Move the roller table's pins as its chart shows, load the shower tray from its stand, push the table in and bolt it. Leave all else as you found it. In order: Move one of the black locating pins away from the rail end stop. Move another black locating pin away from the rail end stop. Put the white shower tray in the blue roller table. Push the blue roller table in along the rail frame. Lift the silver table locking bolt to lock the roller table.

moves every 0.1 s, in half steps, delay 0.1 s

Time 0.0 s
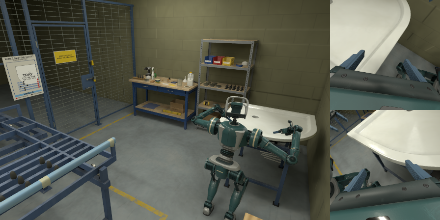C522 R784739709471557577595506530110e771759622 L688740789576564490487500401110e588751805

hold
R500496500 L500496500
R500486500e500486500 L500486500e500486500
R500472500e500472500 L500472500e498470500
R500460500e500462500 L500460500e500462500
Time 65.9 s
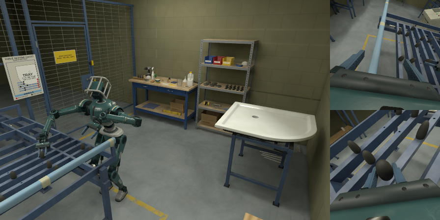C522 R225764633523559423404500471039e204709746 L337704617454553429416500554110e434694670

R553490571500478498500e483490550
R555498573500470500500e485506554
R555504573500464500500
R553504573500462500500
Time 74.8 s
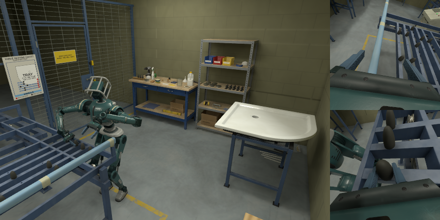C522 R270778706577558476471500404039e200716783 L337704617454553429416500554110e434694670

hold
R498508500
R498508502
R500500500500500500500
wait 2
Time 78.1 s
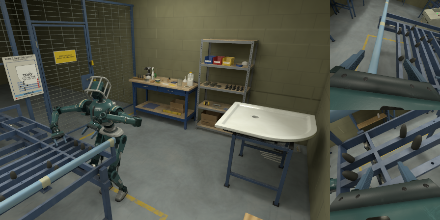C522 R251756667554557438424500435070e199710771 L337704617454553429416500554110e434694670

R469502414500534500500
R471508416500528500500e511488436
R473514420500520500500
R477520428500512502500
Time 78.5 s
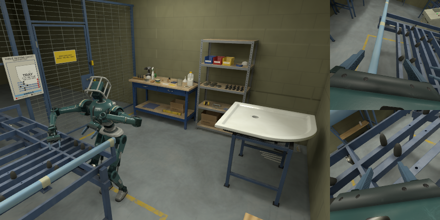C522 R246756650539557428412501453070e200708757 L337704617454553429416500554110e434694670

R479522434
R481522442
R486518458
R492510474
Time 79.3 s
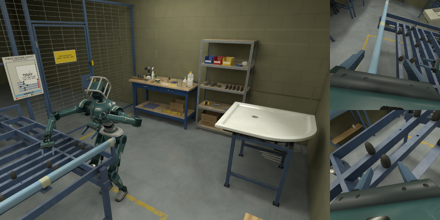C522 R240762629533557425409500459070e206713743 L337704617454553429416500554110e434694670

hold
R502510494
R506520484500500500495
R512534470
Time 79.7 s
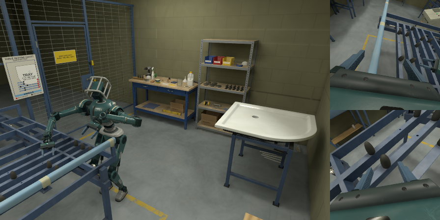C522 R240764628533557425409500460068e207714742 L337704617454553429416500554110e434694670

R516542460500500500496
R518546458
R516544462500500502494
R514534466
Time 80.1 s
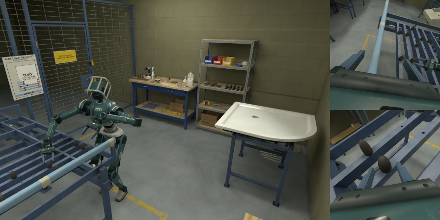C522 R244773620534557425409500459057e213720734 L337704617454553429416500554110e434694670

R512526472500500500497
R508516478
R506512486
R502504492
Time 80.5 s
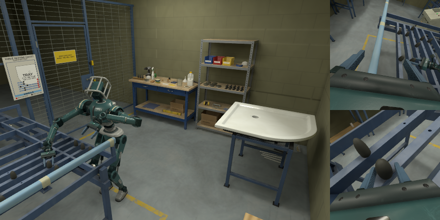C522 R246778615534557425409500459052e219725728 L337704617454553429416500554110e434694670

hold
hold
R500500500500500500460
R500500500500500500460
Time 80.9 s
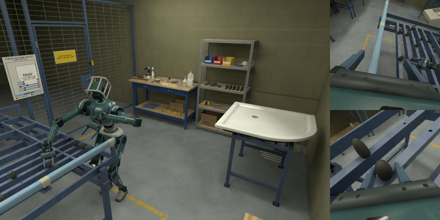C522 R247778614534557425409500459052e220726727 L337704617454553429416500554110e434694670

R500500500500500500460
R498500500500502500460
hold
hold
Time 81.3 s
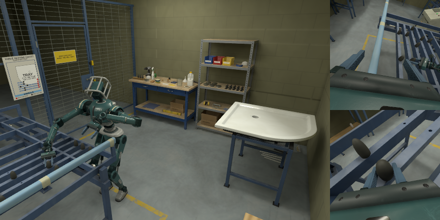C522 R247778614533557425409500460040e220726728 L337704617454553429416500554110e434694670

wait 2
R500492500
R500482500
R500462500
R500448502
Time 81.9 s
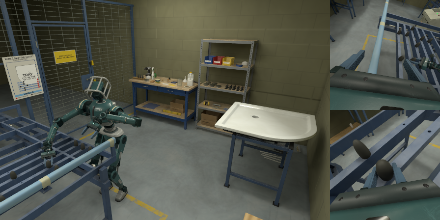C522 R247776614533557425408500460040e219724728 L337704617454553429416500554110e434694670

R500444516
R502450534500498500500
R503462560500494500500
R503478582500490500500e453468566
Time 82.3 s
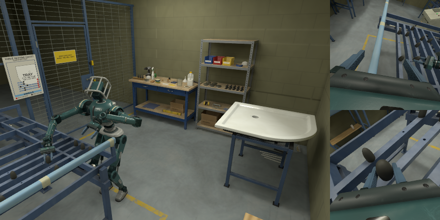C522 R246767616533557425408500460040e214716731 L337704617454553429416500554110e434694670

R505490598500482500500e455486580
R509496606500474500500
R509502610502470500500
R509502612500466500500
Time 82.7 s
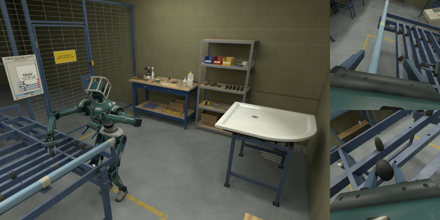C522 R247762638541558430414499449040e204713747 L337704617454553429416500554110e434694670

R509504612500464498500
R509504612500464498500
R509502612500464500500
R509502614500464500500
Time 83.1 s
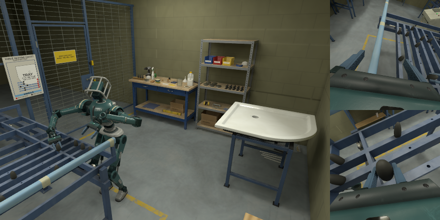C522 R249763662558558442429500429040e200716766 L337704617454553429416500554110e434694670

R509504614500464500500
R507504614500464498500
R505502614500464498500
R505504614500466498500
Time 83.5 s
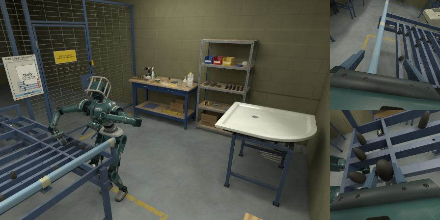C522 R250763687570558459449500414040e200714782 L337704617454553429416500554110e434694670

R505506606500472500500
R505508596500478500500
R503508584500486498500
R501510570
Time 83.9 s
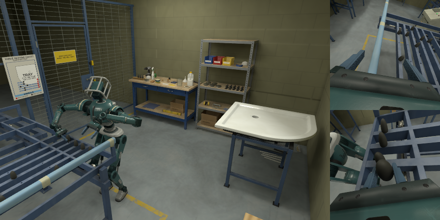C522 R251765710577558474468500405040e201709796 L337704617454553429416500554110e434694670

R502510548500498500500
R502506528
R500502514500498500500
hold
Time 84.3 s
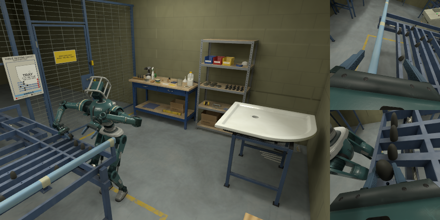C522 R251766721578558476470500405040e203705804 L337704617454553429416500554110e434694670

hold
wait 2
R498500500
R494502502
R490502506
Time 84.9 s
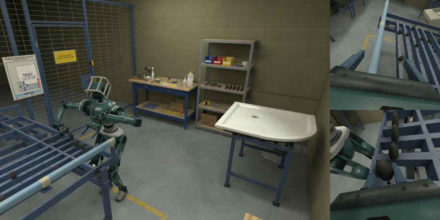C522 R251767722578558476471500404040e204704804 L337704617454553429416500554110e434694670

R490502506
R490502506
R490502506
R490502504
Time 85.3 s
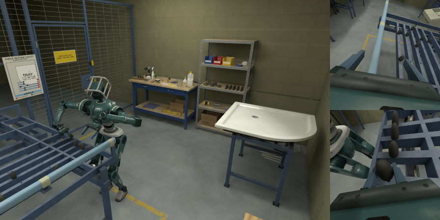C522 R249767723578558476471500404040e204704805 L337704617454553429416500554110e434694670

R494504504
R498508502
R500510500
R500510500
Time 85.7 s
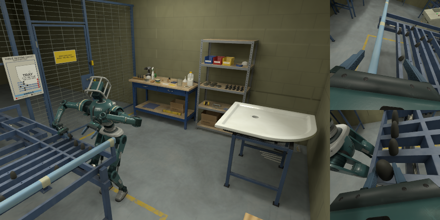C522 R247768724578558476471500404040e204704805 L337704617454553429416500554110e434694670

R500510500
R500512500
R500512500
R500510500
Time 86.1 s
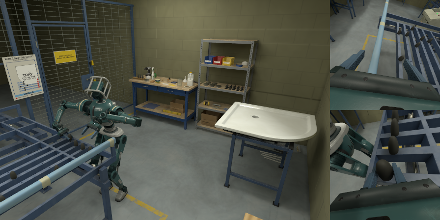C522 R247771724578558476471500404040e204705804 L337704617454553429416500554110e434694670

R500510500
R500512500
R500512500
R500510500
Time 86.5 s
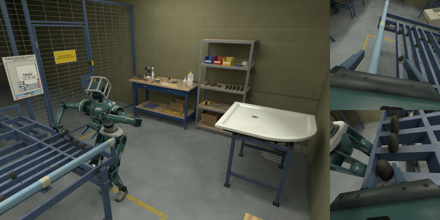C522 R247773724578558476471500404040e203706803 L337704617454553429416500554110e434694670

R500510500
R500510500
R500512500
R500512500
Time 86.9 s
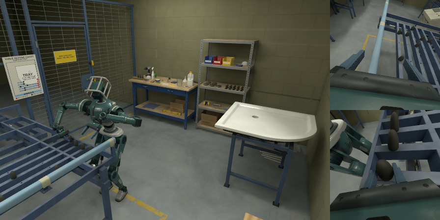C522 R248776724578558476471500404040e203707803 L337704617454553429416500554110e434694670

R498510500
R498510500
R500512500
R500512500
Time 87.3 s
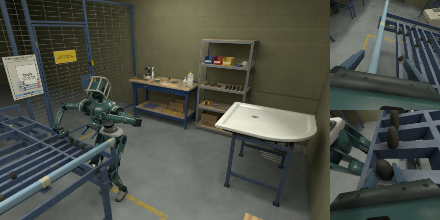C522 R247778724578558476471500404040e203708802 L337704617454553429416500554110e434694670

R500500500
hold
hold
hold
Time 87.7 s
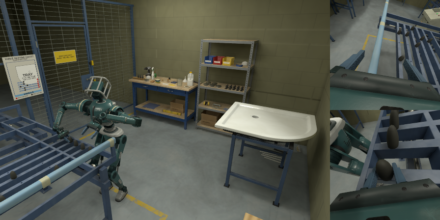C522 R247778724578558476471500404040e203708802 L337704617454553429416500554110e434694670

hold
hold
R500500500500500500522
hold
hold
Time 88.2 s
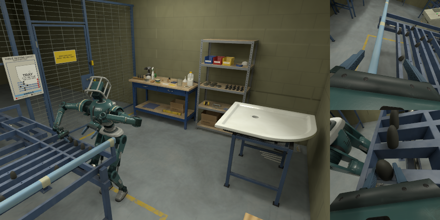C522 R247778724578558476471500404047e203708802 L337704617454553429416500554110e434694670

hold
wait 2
R500498500
R498492500
R494484502500500500503
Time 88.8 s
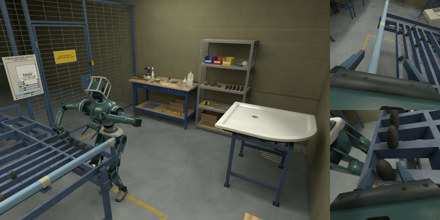C522 R247778724578558476471500404062e203708802 L337704617454553429416500554110e434694670

R490468504
R486454506500500500503
R484442506
R484434502
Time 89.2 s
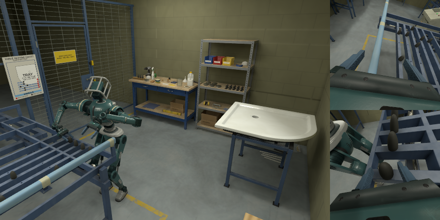C522 R245772724578558476471500404068e204704805 L337704617454553429416500554110e434694670

R488436490500504498500
R496444472500508498500
R505464442500514500500
R513484416500520500503
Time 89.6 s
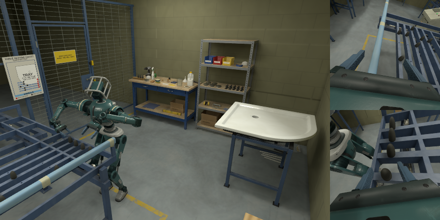C522 R243758722577557473468500405068e205701808 L337704617454553429416500554110e434694670

R519494402500524498500
R521498396500526500500
R521500392500528500500
R519502392500528500500
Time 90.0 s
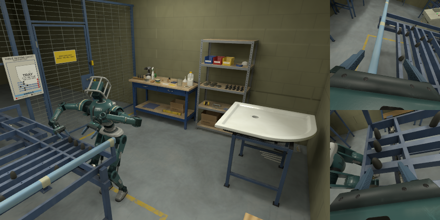C522 R246756702572557461453500412071e201708797 L337704617454553429416500554110e434694670

R519502392500528500500e491524424
R519502392498528500500
R519500392498528500500
R519502394500528500500
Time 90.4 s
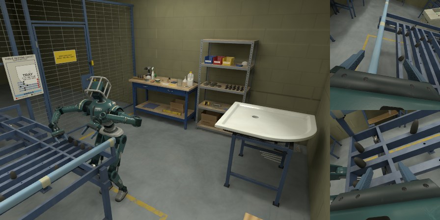C522 R250756681564557449438501422071e199714780 L337704617454553429416500554110e434694670

R519502394500528502500
R519502394500526502500
R517502394500526500500
R517502394500528500500
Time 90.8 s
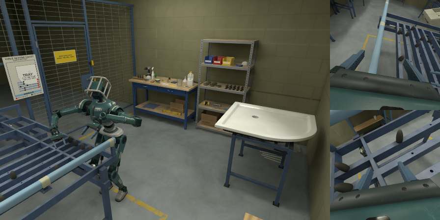C522 R255756658553557437423500436071e201717761 L337704617454553429416500554110e434694670

R517504398500526502500
R517508404500520502500
R515516412500514500500e539504424
R513520422498508500500
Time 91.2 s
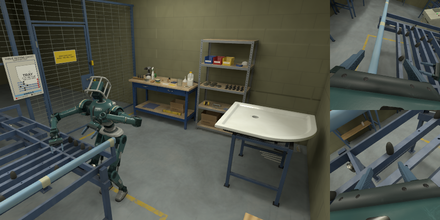C522 R260756633540557429412501452071e208718742 L337704617454553429416500554110e434694670

R513522432
R513522442500502502500
R508518458
R504512474
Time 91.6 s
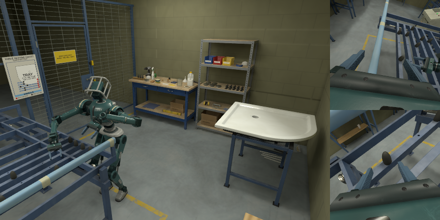C522 R263760618537557427411501455071e217720729 L337704617454553429416500554110e434694670

R500506488
hold
hold
hold
hold
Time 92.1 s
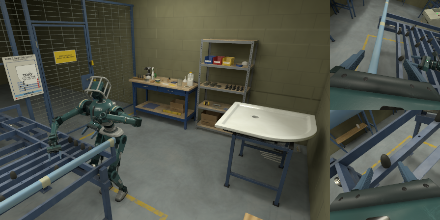C522 R264762614537557427411500455071e219721726 L337704617454553429416500554110e434694670

R504510492500500500497
R508520482500500500494
R514534472
R518546464500500500497
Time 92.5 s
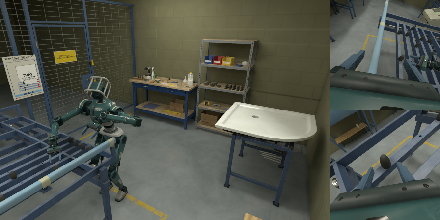C522 R265764613537557427411500455065e221722724 L337704617454553429416500554110e434694670

R520550460
R518544460500500500493
R516534464
R514526470
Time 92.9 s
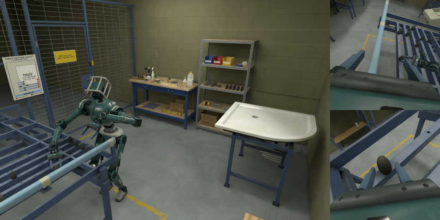C522 R269775604537558427411501455055e232728717 L337704617454553429416500554110e434694670

R510518478498500502497
R506512486
R502506492
hold
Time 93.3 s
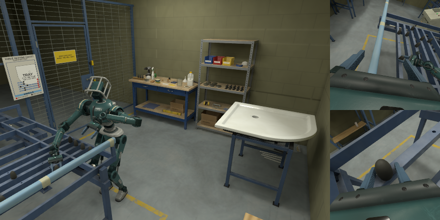C522 R272778600537557427411500454052e241730713 L337704617454553429416500554110e434694670

hold
R500500500500500500460
R500500500500500500460
R500500500500500500460
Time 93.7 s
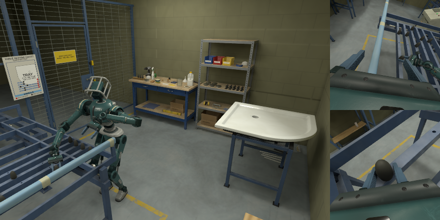C522 R272779599537557427411500455043e242730712 L337704617454553429416500554110e434694670

R498500500500500500490
R498500500500500500490
R498500500500500500490
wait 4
R500492500
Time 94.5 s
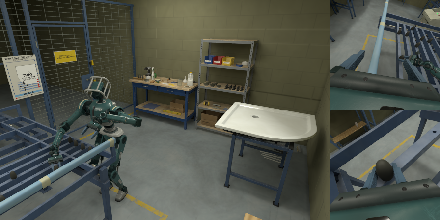C522 R272779599537557427411500454040e242730712 L337704617454553429416500554110e434694670

R500480500
R500460500
R500446502
R496444514
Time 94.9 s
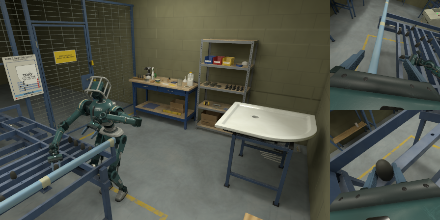C522 R272774599537557427411500455040e239728713 L337704617454553429416500554110e434694670

R488450534
R479462560500498500500
R475476580500494498500
R471490594500488498500
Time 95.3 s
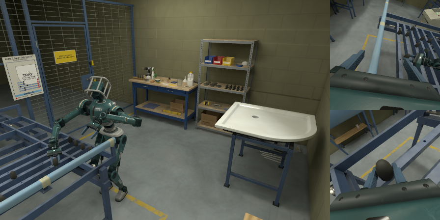C522 R269764606537557427411499455040e227722718 L337704617454553429416500554110e434694670

R471498604502482500500
R471500606502478500500
R469502606500476500500
R469502606500476500500
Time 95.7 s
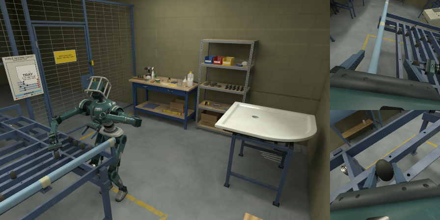C522 R262762628545558432417500445040e212721736 L337704617454553429416500554110e434694670

R469502608500478498500
R469502608500478498500
R469502608500476500500
R469502608500476500500
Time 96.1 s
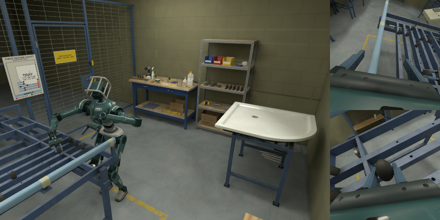C522 R255763651555557440426500432040e204723757 L337704617454553429416500554110e434694670

R469502608500476498500
R467502608500476498500
R467502606500476500500
R467502606500478500500
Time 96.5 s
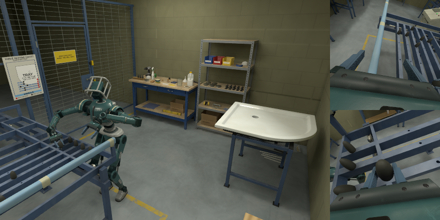C522 R247763674565557450439500421040e201720776 L337704617454553429416500554110e434694670

R467502608500478500500
R467502608500476498500
R467502608500476498500
R465502606498478500500
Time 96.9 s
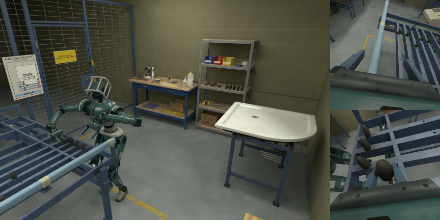C522 R240764698572558461452500412040e201714792 L337704617454553429416500554110e434694670

R465502606498478500500
R467504600500480498500
R469506592500484498500
R473508580
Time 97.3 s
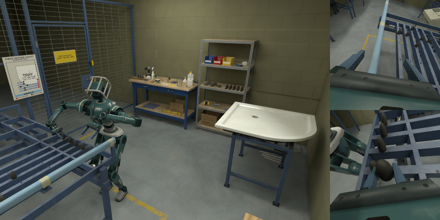C522 R232764720577558472466500406040e204704804 L337704617454553429416500554110e434694670

R477510566500496500500
R484510546
R490506528
R496502512
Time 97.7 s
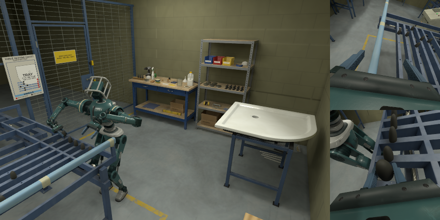C522 R228766735578557475470500405040e206697810 L337704617454553429416500554110e434694670

R498500504
R500500500
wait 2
R498500500
R494502504
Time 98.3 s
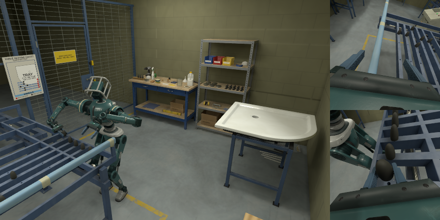C522 R227767737578557476470500405040e207697811 L337704617454553429416500554110e434694670

R490502506
R490502506
R490502506
R490504506
